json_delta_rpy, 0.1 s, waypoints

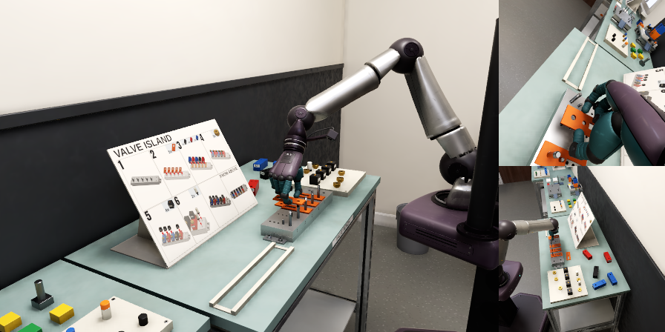R 298 422 76, -6 -3 -100, -37 93 0, 17, tips 16 24 108, 18 66 109, 7 45 63, -10 43 56, -22 42 51. Base. Camera -401 1072 472, 77 -56 -29, -60 -80 -3

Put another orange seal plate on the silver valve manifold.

{"arm": {"position": {"x": -0.3, "y": -0.7, "z": -5.5}, "rotation": {"roll": 0.2, "pitch": -0.3, "yaw": 0.3}, "grip": 0.02, "thumb": {"thumb_x": -1.0, "thumb_y": 6.8, "thumb_z": -3.9}, "index": {"index_x": 1.8, "index_y": -11.4, "index_z": -5.5}, "middle": {"middle_x": 0.0, "middle_y": -0.2, "middle_z": 0.7}, "ring": {"ring_x": -0.2, "ring_y": -0.2, "ring_z": -0.1}, "little": {"little_x": 0.6, "little_y": -0.4, "little_z": 0.1}}, "base": {"forward": 0.6, "left": -0.4, "turn_left": 0.0}}
